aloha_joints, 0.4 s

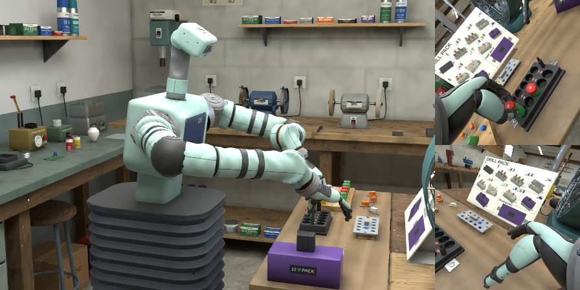R joints 64 78 -60 100 -95 43 -159, 559 -234 98, -9 50 -86, 99 17 0, 81, tips 13 -10 103, 18 89 104, 3 90 105. L joints 75 36 -63 113 75 -107 109, 482 7 72, 0 0 -100, -98 21 0, 14, tips 14 -26 104, 17 -52 105, 3 -53 105. Torso joints 230. Base. Camera 727 -1658 542, -31 93 -18, 95 31 0
[1.311, 0.628, -1.106, 1.975, 1.302, -1.872, 1.897, 0.17, 0.014, -0.026, 0.104, 0.017, -0.052, 0.105, 0.003, -0.053, 0.105, 1.117, 1.353, -1.041, 1.742, -1.653, 0.744, -2.769, 1.00, 0.013, -0.010, 0.103, 0.018, 0.089, 0.104, 0.003, 0.090, 0.105, 0.230, 0.000, 0.000, 0.000]

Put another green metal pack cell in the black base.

[1.292, 0.617, -1.122, 1.975, 1.255, -1.863, 1.903, 0.00, 0.014, -0.042, 0.099, 0.018, -0.041, 0.101, 0.004, -0.047, 0.102, 1.117, 1.353, -1.041, 1.742, -1.653, 0.744, -2.769, 1.00, 0.013, -0.010, 0.103, 0.018, 0.089, 0.104, 0.003, 0.090, 0.105, 0.230, 0.000, 0.000, 0.000]
